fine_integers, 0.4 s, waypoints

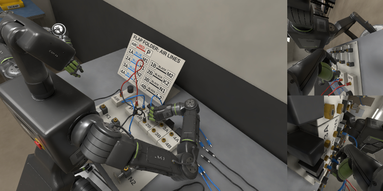R 419 -144 79, 20 87 -46, -98 17 -9, 1, tips 19 34 106, 19 56 107, 6 45 63, -10 44 56, -22 42 51. L 292 237 211, 31 -53 -79, 86 50 0, 13, tips 15 -27 124, 15 -67 125, 6 -44 74, -10 -41 66, -21 -39 60. Base. Camera -120 -462 826, 58 40 -71, 61 -79 6
41916,-14408,7854,-14167,15964,7629,149,1854,3434,10620,1858,5632,10750,648,4536,6286,-1023,4364,5569,-2234,4165,5055,29231,23701,21122,12665,21984,-4300,1271,1461,-2739,12411,1498,-6658,12524,623,-4362,7411,-997,-4062,6649,-2094,-3879,5976,0,0,0

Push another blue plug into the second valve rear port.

42025,-13726,8238,-14163,15944,7621,0,1949,4280,10267,2008,4783,10297,648,4536,6186,-1023,4364,5469,-2199,4161,5059,29203,23655,21147,12670,21982,-4283,1264,1429,-2749,12439,1511,-6649,12539,610,-4378,7437,-1001,-4066,6592,-2071,-3871,5979,-1,6,4
